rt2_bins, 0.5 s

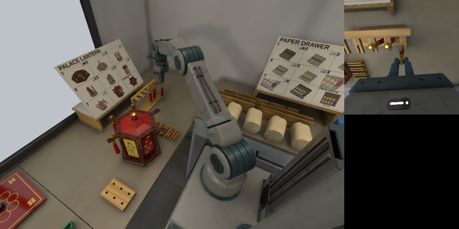R 594 -420 956, 0 0 -100, 4 -100 0, 14. Base. Camera 101 339 1525, 34 -63 -70, -87 -49 1

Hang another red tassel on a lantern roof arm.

0 90 183 155 128 127 195 254 128 128 128
